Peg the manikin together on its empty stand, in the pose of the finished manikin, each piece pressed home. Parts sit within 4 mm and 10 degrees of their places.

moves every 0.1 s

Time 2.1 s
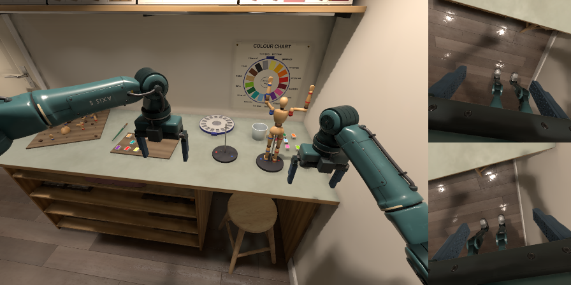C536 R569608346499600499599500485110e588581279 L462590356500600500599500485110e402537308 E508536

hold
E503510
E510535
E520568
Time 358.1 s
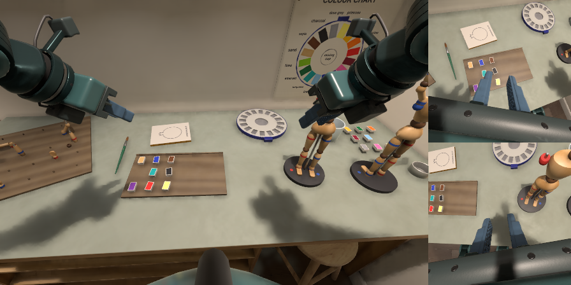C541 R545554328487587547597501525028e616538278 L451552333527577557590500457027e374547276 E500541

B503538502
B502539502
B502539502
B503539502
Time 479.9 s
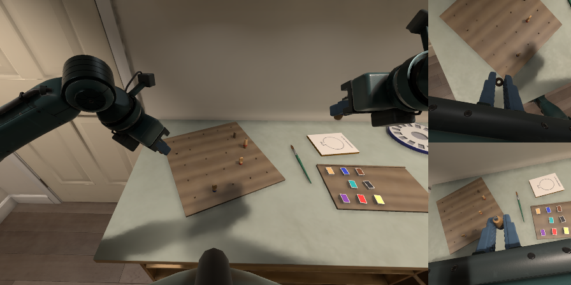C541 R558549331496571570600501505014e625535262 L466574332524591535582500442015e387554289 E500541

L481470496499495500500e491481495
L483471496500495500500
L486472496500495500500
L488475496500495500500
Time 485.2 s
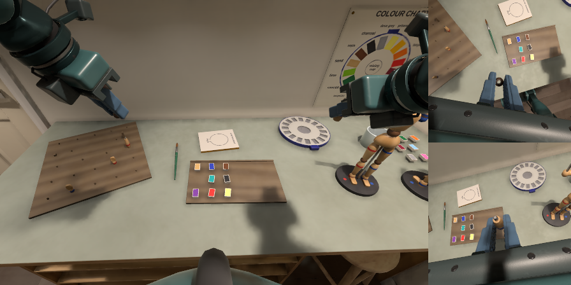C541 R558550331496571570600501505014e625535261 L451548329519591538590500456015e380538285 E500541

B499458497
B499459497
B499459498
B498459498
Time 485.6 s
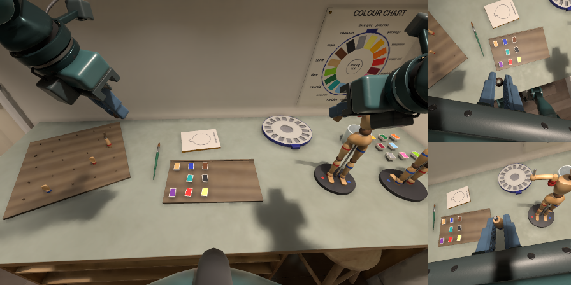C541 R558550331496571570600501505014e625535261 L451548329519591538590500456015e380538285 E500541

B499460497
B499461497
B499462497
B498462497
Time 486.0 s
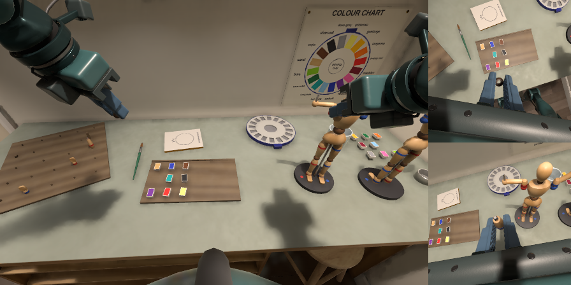C541 R558550331496571570600501505014e625535261 L451548329519591538590500456015e380538285 E500541

B498463497
B499464498
B499466498
B499467498
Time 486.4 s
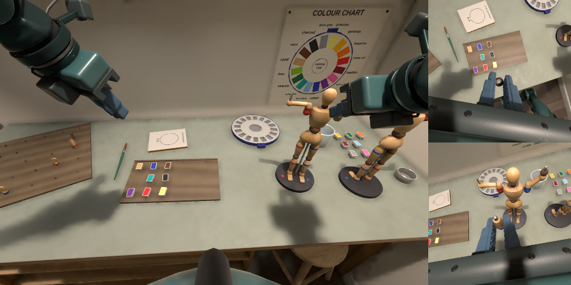C541 R558550331496571570600501505014e625535261 L451548329518591538590500456015e380538285 E500541

B499468498
B499468498
B499470498
B499471498
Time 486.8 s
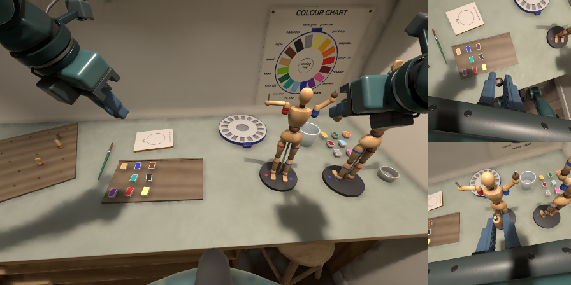C541 R558550331496571570600501505014e625535261 L451548329518591538590500456015e380538285 E500541

B499473498
B499474498
B499476498
B499478498
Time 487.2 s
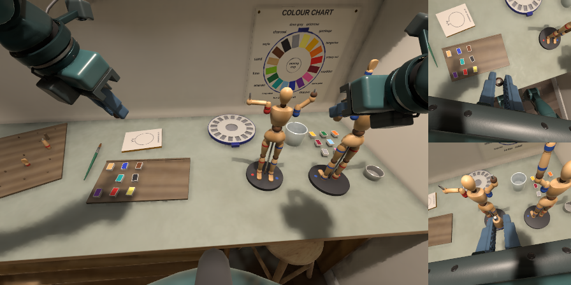C541 R558550331496571570600501505014e626535261 L451548329519591538590500456015e381538285 E500541

B500480499
B500481499
B499482499
B499484499
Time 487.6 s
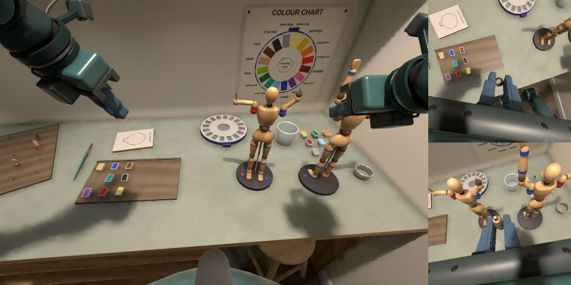C541 R558550331496571570600501505014e625535261 L451548329519591538590500456015e380538285 E500541

B500486499
B500488499
B500489499
B499491499
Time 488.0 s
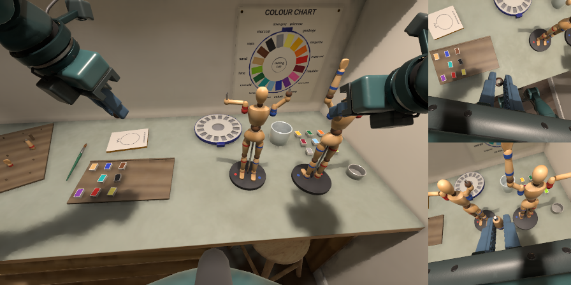C541 R558550331496571570600501505014e625535261 L451548329519591538590500456015e381538285 E500541

B499493500
B500495500
hold
hold
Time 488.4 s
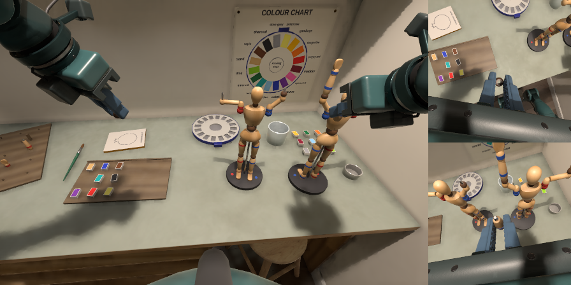C541 R558550331496571570600501505014e625535262 L451548329518591538590500456015e380538285 E500541

hold
hold
hold
hold
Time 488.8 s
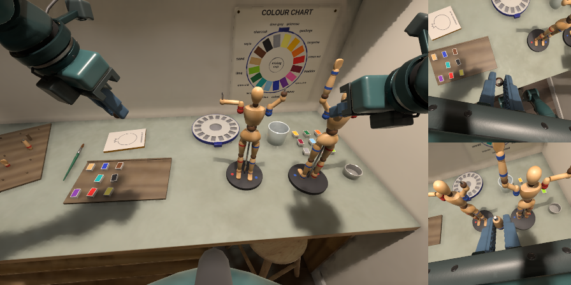C541 R558550331496571570600501505014e625535261 L451548329519591538590500456015e380538285 E500541

L505501504500501500500
L511501508500502500500
L515500510500503500500
L515499510500504500500
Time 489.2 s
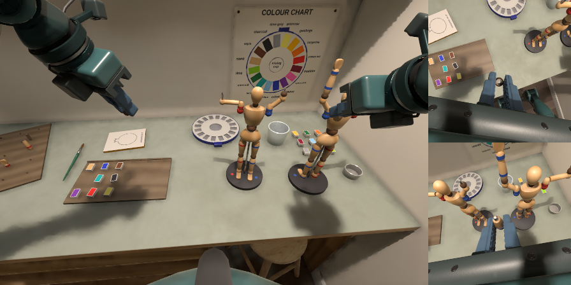C541 R558550331496571570600501505014e625535261 L456548332520591537588500453015e383538288 E500541

L516500511500504500500
L518500512501503500500
L519499512501504500500
L520499512500504500500
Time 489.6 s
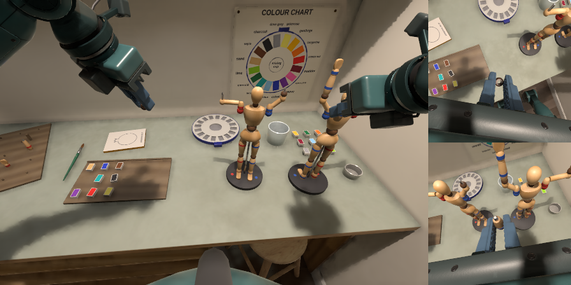C541 R558550331496571570600501505014e625535262 L463548336521591537586500449015e389538294 E500541

L521499514500504500500
L523500515500505500500
L524500515501505500500
L525501514501505500500
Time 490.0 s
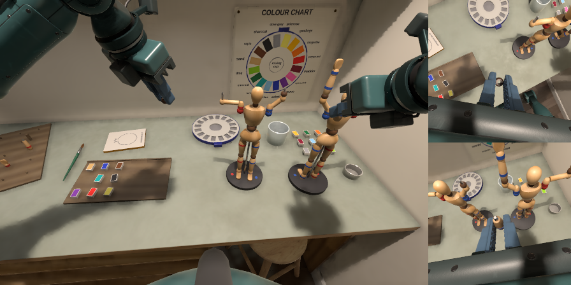C541 R558550331496571570600501505014e625535262 L473548343524591535582500443015e398537300 E500541

L525500515500505500500
L526500516500505499500
L526499516500505499500
L525499516501505500500
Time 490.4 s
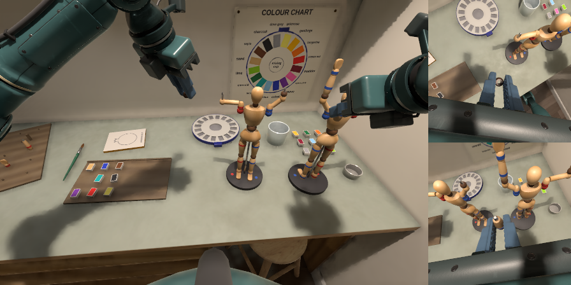C541 R558550331496571570600501505014e625535262 L484548349527591532577500437015e407536305 E500541

L524499517501505500500
L523500516500505500500
L522501515500505500500
L521502514501504500500
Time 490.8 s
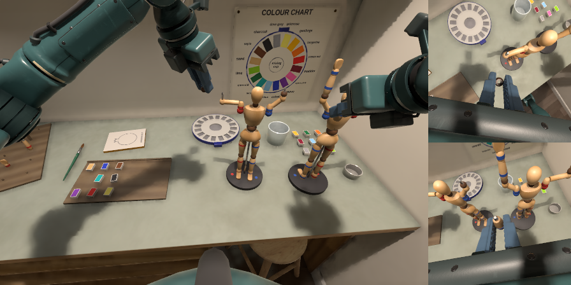C541 R558550331496571570600501505014e625535262 L494548356529591530573500431015e417534308 E500541

L520502513501503500500
L518502512500503500500
L515504511
L513505511
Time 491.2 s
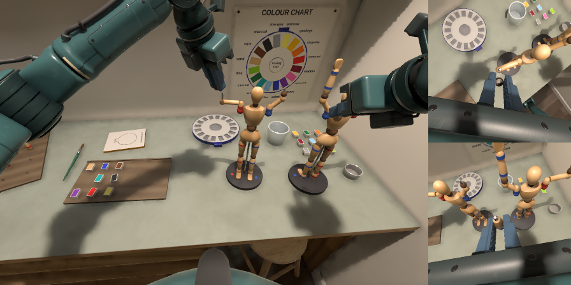C541 R558550331496571570600501505014e625535262 L501550361530591529570500429015e425534310 E500541

L511506510
L510507509
hold
L502502502
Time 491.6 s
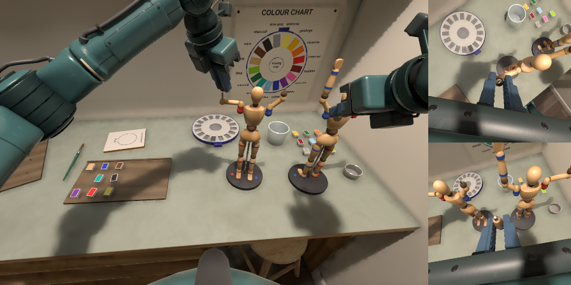C541 R558550331496571570600501505014e625535261 L504552364530591529570500429015e430534310 E500541

hold
hold
L500501500
L500502501
L500503501
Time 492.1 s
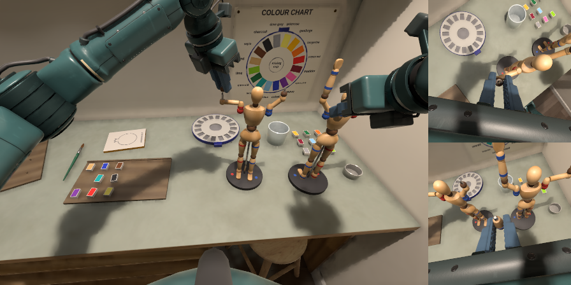C541 R558550331496571570600501505014e625535262 L504552364530591530570500429015e430534310 E500541

hold
hold
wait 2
L499501500
L498501501
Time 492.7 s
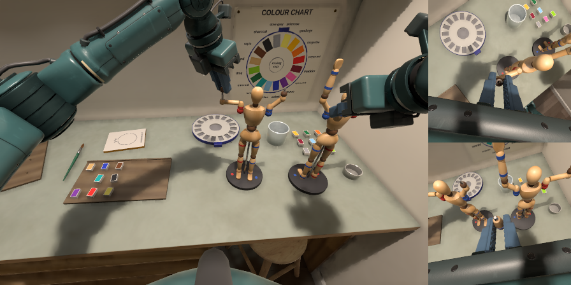C541 R558550331496571570600501505014e625535262 L504553364530591530570500429015e429535310 E500541

L498502501
L499502501
L500503500
L501504500
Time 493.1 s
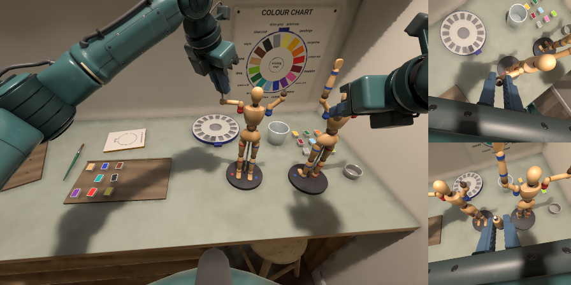C541 R558550331496571570600501505014e625535262 L504554364530591530570500429015e429535311 E500541

Le499499500
L502505500
hold
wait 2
L501503500
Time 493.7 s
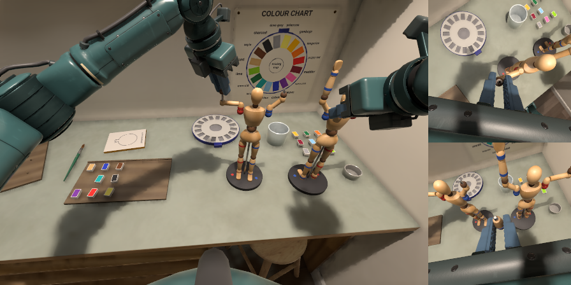C541 R558550331496571570600501505014e625535261 L504554364530591530571501429015e429535311 E500541

L501501500
L502499500
L502498500
L501498499
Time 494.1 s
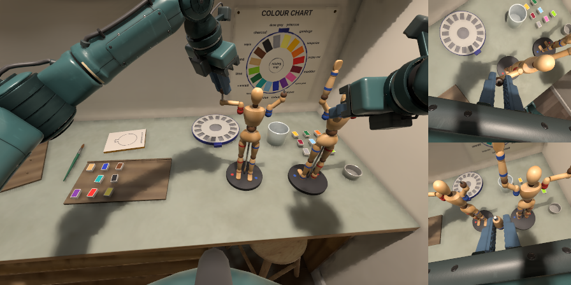C541 R558550331496571570600501505014e625535261 L504554364530591530570500429015e429535310 E500541

L500499499
hold
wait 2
L500501500
hold
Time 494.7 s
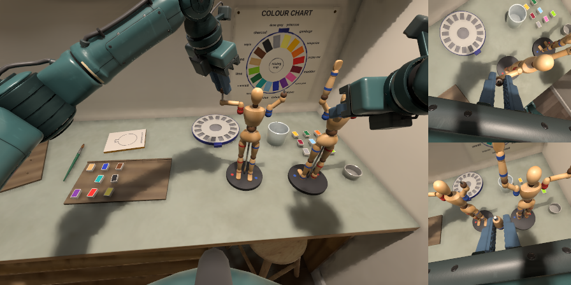C541 R558550331496571570600501505014e625535261 L504554364530591530570500429015e429535310 E500541

L501502500
L501502500
L501502500
L500502500
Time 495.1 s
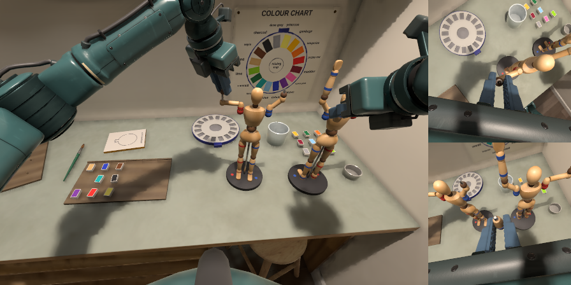C541 R558550331496571570600501505014e625535261 L504554364530591530570500429015e429535310 E500541

L500503501
L500503501
hold
L500501500
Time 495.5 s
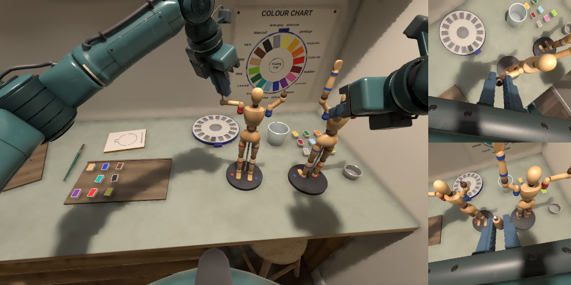C541 R558550331496571570600501505014e625535261 L504555364530591530570500429015e429535311 E500541

hold
hold
L500502500
L500504500
L500506500
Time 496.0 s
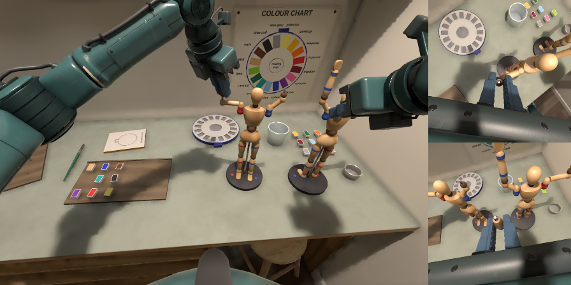C541 R558550331496571570600501505014e625535261 L504556364530591530570500429015e429536310 E500541

L500506499
L500506499
L501505500
L501504500
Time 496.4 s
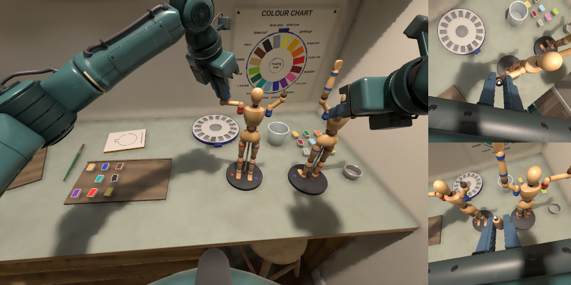C541 R558550331496571570600501505014e625535261 L504558364530591530570500429015e428538310 E500541

L501503500
hold
L500502501
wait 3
L500501500
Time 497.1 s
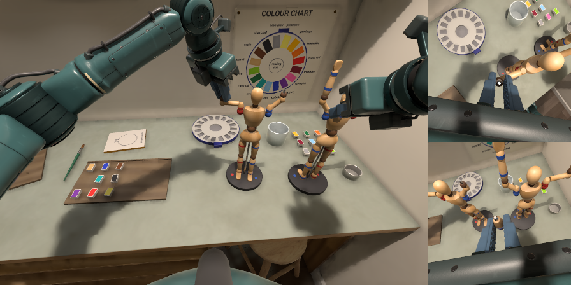C541 R558550331496571570600501505014e625535261 L504559364530591530570500429015e428538311 E500541

L500500500500500500515
L500500500500500500513
hold
L500499500
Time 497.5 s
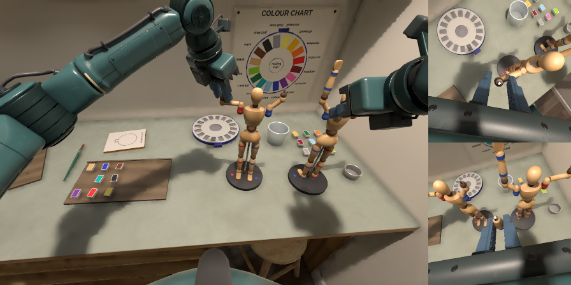C541 R558550331496571570600501505014e625535261 L504559364530591530570500429028e428538310 E500541

hold
hold
hold
L497493497
L494486493
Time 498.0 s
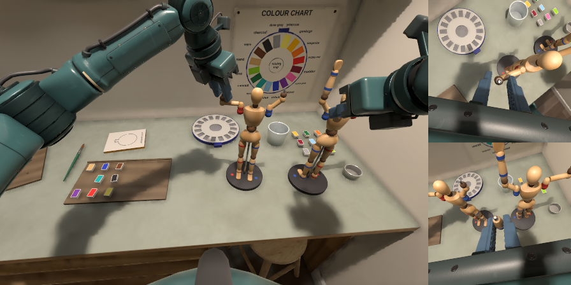C541 R558550331496571570600501505014e625535261 L504557363530591530570500429028e428538310 E500541

L490484489
L486487487
L482490484
L480494482
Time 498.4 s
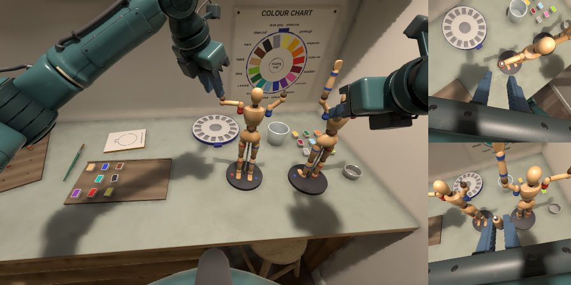C541 R558550331496571570600501505014e625535261 L498552358530591530570500429028e422536309 E500541

L477497481501499499500e471502492
L475497481503498498500
L471496482504497496500
L469495483504496496504
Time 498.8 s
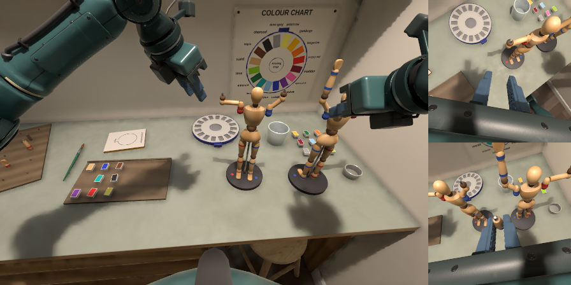C541 R558550331496571570600501505014e625535261 L486550350532588535573501432028e408538305 E500541

L468496485505496496500
L469496485505496495500
L470496484505496495500
L471496484505496496500
